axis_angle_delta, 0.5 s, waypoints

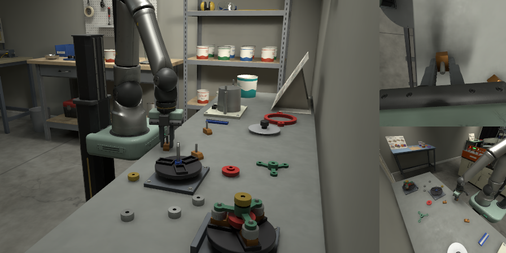R 278 -163 870, 0 0 -100, 98 19 0, 20. Base. Camera 697 -1136 1271, -31 90 -30, 94 33 0

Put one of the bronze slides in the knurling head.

position: 3.2 -3.9 4.0; rotation: -0.01 -0.01 -1.00 9.6; gripper: 0.0
base: 0.0 0.0 0.0
